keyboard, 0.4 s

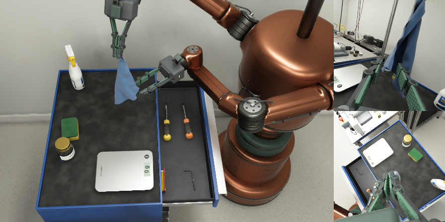R -146 862 868, -12 91 -41, -95 0 30, 2. L -76 1061 876, -79 4 -61, -61 0 79, 42. Camera 1369, 2 81 59, 100 -2 0

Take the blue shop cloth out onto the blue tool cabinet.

R> x2 L> x12
